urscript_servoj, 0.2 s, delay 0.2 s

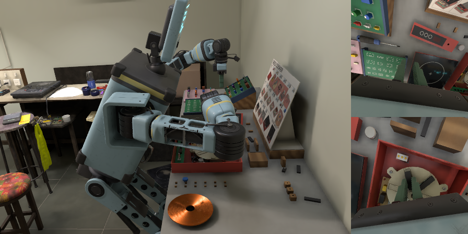R joints 115 24 -87 128 76 -90 73, 378 -32 63, 18 11 -98, 51 -86 0, 13. L joints 127 75 -74 117 103 -110 44, 409 383 196, 0 0 -100, -1 -100 0, 21. Torso joints 362. Base. Camera 324 -1150 673, -11 91 -39, 99 9 -7
servoj([2.0138, 0.4132, -1.5130, 2.2382, 1.3234, -1.5776, 1.2813]) # right
rq_move(226) # right
servoj([2.2217, 1.3052, -1.2865, 2.0441, 1.7977, -1.9121, 0.7759]) # left
rq_move(207) # left
set_torso([0.362])
set_base([0.000, 0.000, 0.0000])

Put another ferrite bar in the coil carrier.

servoj([1.9989, 0.4048, -1.5274, 2.2135, 1.3017, -1.5660, 1.2664]) # right
rq_move(255) # right
servoj([2.2212, 1.3046, -1.2869, 2.0422, 1.7968, -1.9121, 0.7746]) # left
